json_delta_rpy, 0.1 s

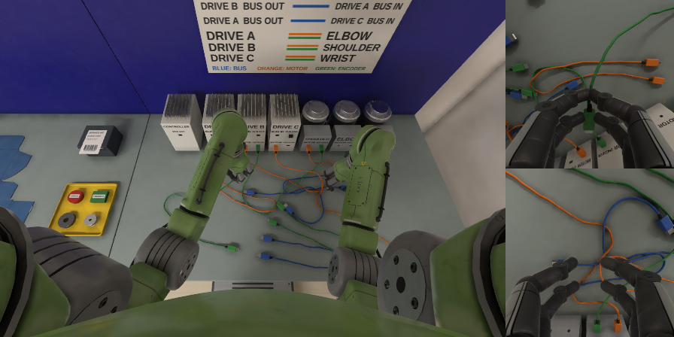R 410 -295 944, 2 0 -100, 0 100 0, 29, tips 19 -23 146, 18 22 146, -18 23 147, -18 -23 147. L 430 54 981, 2 -1 -100, 60 80 1, 0, tips 19 4 145, 18 -5 146, -18 -13 146, -18 13 146. Base. Head 0 62. Camera 96 0 1645, 47 0 -88, 0 -100 0

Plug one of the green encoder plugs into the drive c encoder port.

{"right": {"position": {"x": 0.3, "y": -1.6, "z": -0.6}, "rotation": {"roll": 0.2, "pitch": 0.1, "yaw": 0.0}}, "left": {"position": {"x": 0.3, "y": -1.7, "z": 0.0}, "rotation": {"roll": 0.2, "pitch": 0.1, "yaw": 0.0}}, "base": {"forward": 5.9, "left": -13.6, "turn_left": 0.0}}
